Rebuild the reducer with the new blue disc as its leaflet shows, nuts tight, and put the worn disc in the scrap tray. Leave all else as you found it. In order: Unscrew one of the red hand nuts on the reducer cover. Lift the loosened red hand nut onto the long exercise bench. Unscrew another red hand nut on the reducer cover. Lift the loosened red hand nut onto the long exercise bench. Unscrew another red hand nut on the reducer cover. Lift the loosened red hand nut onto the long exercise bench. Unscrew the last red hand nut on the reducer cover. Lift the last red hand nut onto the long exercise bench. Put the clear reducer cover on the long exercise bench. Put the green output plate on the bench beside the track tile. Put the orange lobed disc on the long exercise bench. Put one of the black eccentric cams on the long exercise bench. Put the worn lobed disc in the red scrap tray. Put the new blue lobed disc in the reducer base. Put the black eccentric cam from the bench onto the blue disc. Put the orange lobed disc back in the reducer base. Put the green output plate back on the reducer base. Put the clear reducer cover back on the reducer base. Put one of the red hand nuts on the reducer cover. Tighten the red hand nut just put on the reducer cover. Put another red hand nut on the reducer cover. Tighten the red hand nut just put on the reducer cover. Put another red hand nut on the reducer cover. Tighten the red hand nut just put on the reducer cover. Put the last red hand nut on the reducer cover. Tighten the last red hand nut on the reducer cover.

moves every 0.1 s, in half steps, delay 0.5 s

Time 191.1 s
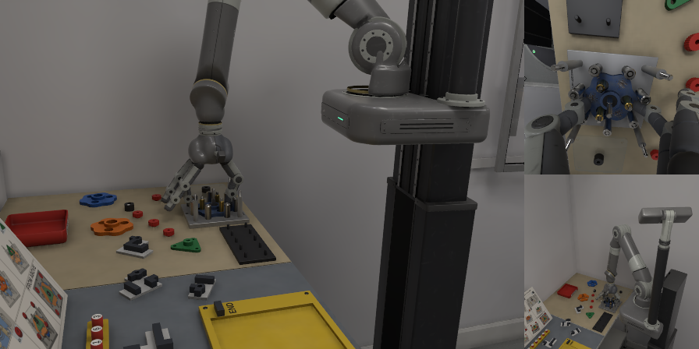C516 R470606558500600500405500468072t500452676i530613667m500547678r470611667e496441554

R500480500i500496502
R500482500
R500478500i500497501r500497501
R500474500i500497501r500497501
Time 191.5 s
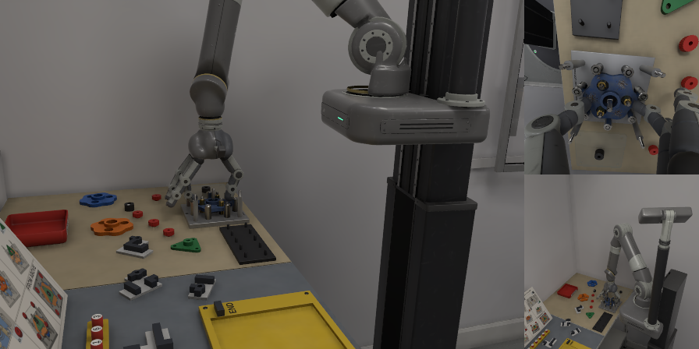C516 R470602558500600500405500468072t500452676i530608670m500547678r470603673e498439554

R502460499i500496502r500497501
R500440500i500495502
R495430497500498500500
R485436495500490500500i500496501
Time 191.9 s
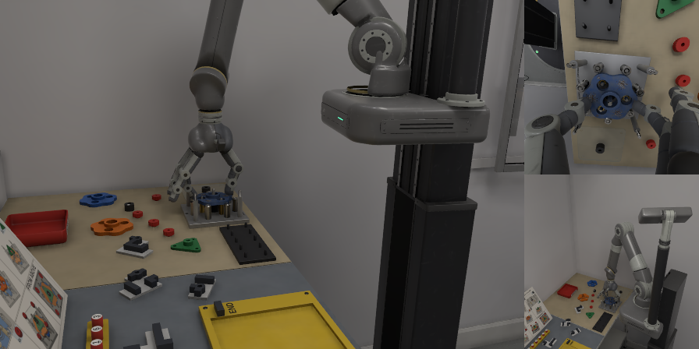C516 R470597558500600500405500468072t500452676i530602673m500547678r470597675e503435553

R465452488499478498500
R442474479499464498500
R424490470500450500500
R415498466500440500500
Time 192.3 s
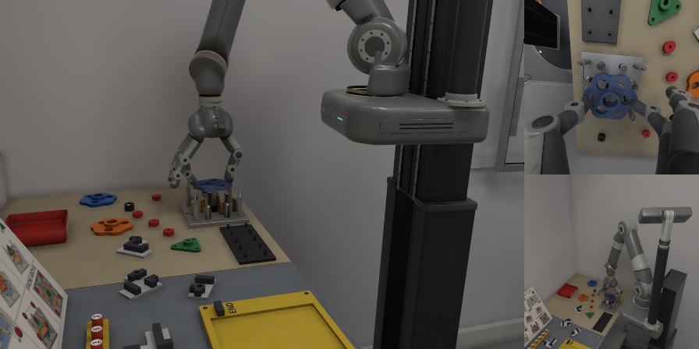C516 R470587558500600500405500468072t500452676i530597675m500547678r470595676e509429552

R408498464500438500500e455536515
R405500463500438500500
R405500463500436500500
R406500462498436501500
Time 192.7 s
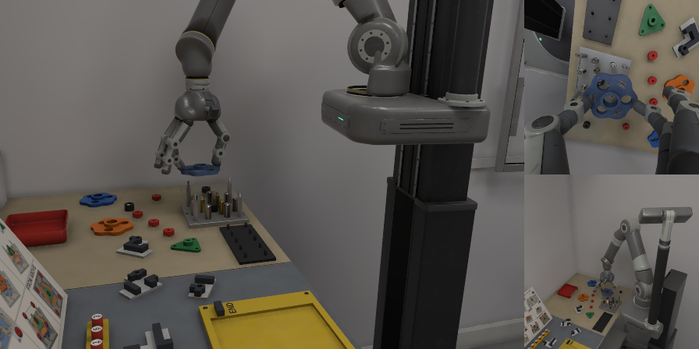C516 R461578554500600500414500448073t500452676i530594676m500548678r470594676e515425551

R406500462500436503500
R406500462500436503500
R406500462498436501500
R406500462498438501500
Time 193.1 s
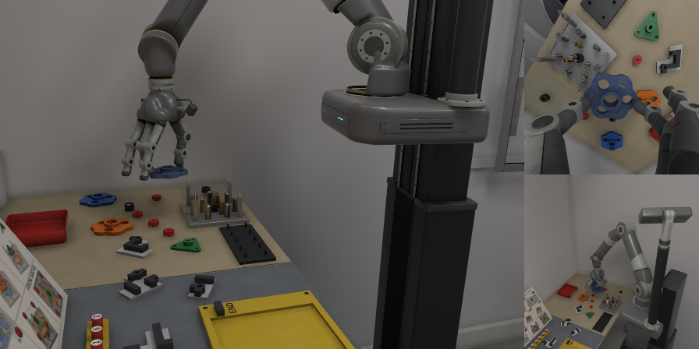C516 R440578546501600500448501414073t500452676i530594676m500548678r470594676e505433553

R406500462500438503500
R406500462501436502500
R408500464501436502500
R408500464500438503500
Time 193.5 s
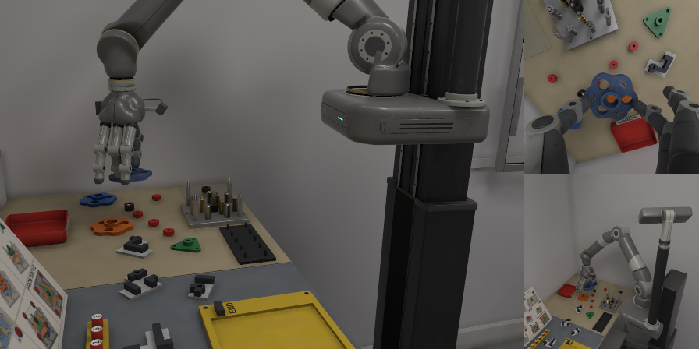C516 R417578536501600500502500400073t500452676i530594676m500548678r470594676e491447555

R413504467500442503500
R425512472500450503500
R435518474500458503500
R445532479500464503500
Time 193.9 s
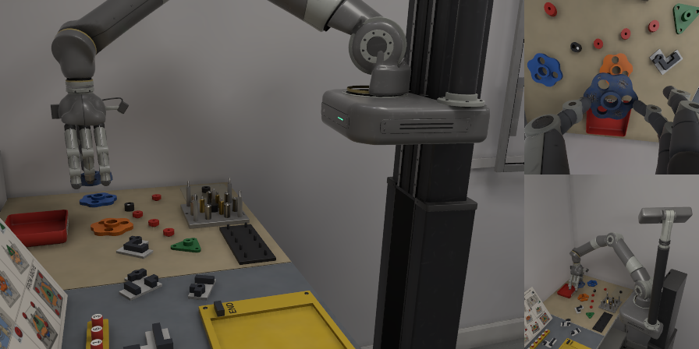C516 R399578529501600500543499410073t500452676i530594676m500548678r470594676e483459552

R453554482500470503500
R470566489501480504500
R485566495501490507500
R493544501
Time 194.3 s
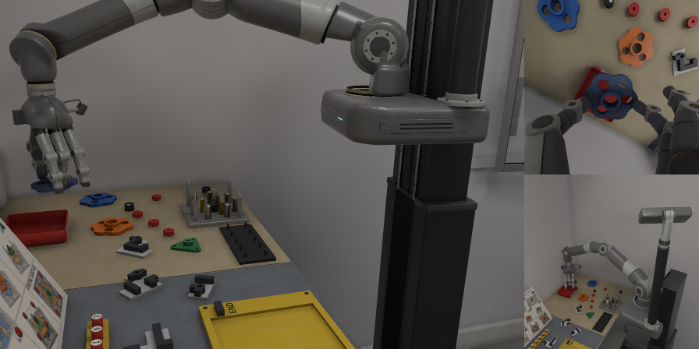C516 R379581521501600500579499438073t500452676i530594676m500548678r470594676e471483541

hold
hold
R499498498
hold
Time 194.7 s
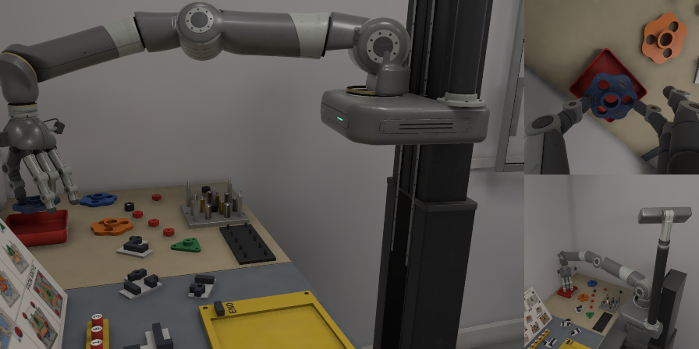C516 R373592519500600500588500452073t500452676i530594676m500548678r470594676e468500534

hold
R500512500
R503532500
R503546497500500503500
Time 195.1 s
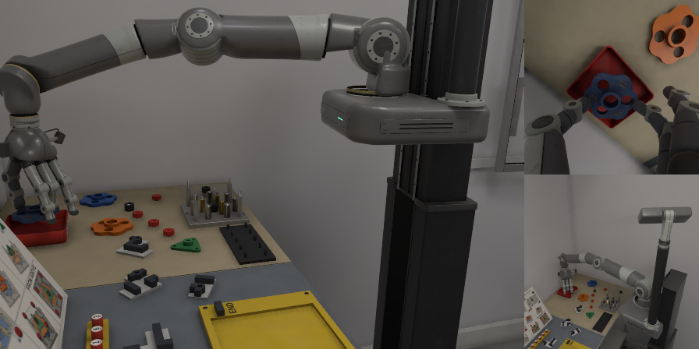C516 R372596519498600500588501452073t500452676i530594676m500548678r470594676e468503534

R502544499
R500532500500500503500
R500520500
R500510500
